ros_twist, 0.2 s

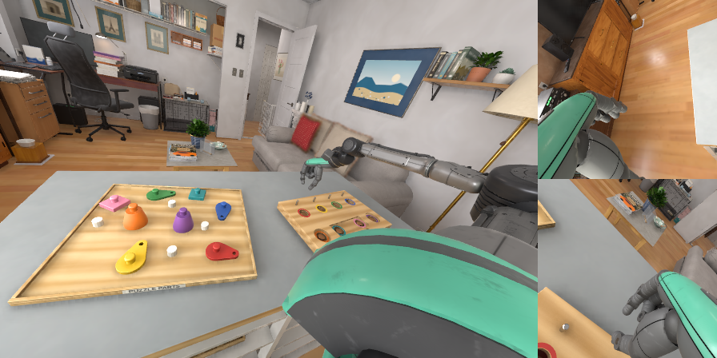R 348 -689 101, 1 -1 -100, 95 -32 1, 12, tips 16 27 124, 15 67 125, 6 43 74, -10 40 66, -21 39 59. L 447 220 385, 0 0 -100, -100 0 0, 96, tips 15 12 123, 21 -106 124, 4 -106 125, -13 -107 122, -28 -104 102. Base. Head -55 20. Camera 179 -76 414, 43 -77 -47, -79 -57 21

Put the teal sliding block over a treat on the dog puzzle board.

right_twist: {linear: {x: 0.162, y: 0.165, z: 0.004}, angular: {x: -0.02, y: 0.02, z: 0.50}}
right_gripper: {position: 0.012}
right_thumb: {thumb_x: 0.000, thumb_y: 0.000, thumb_z: 0.000}
right_index: {index_x: 0.000, index_y: 0.000, index_z: 0.000}
right_middle: {middle_x: 0.000, middle_y: 0.000, middle_z: 0.000}
right_ring: {ring_x: 0.000, ring_y: 0.000, ring_z: 0.000}
right_little: {little_x: 0.000, little_y: 0.000, little_z: 0.000}
left_twist: {linear: {x: 0.000, y: 0.000, z: 0.000}, angular: {x: 0.00, y: 0.00, z: 0.00}}
left_gripper: {position: 0.096}
left_thumb: {thumb_x: 0.000, thumb_y: 0.000, thumb_z: 0.000}
left_index: {index_x: 0.000, index_y: 0.000, index_z: 0.000}
left_middle: {middle_x: 0.000, middle_y: 0.000, middle_z: 0.000}
left_ring: {ring_x: 0.000, ring_y: 0.000, ring_z: 0.000}
left_little: {little_x: 0.000, little_y: 0.000, little_z: 0.000}
cmd_vel: {linear: {x: 0.000, y: 0.000}, angular: {z: 0.00}}
head: {pan: 0.00, tilt: 0.00}
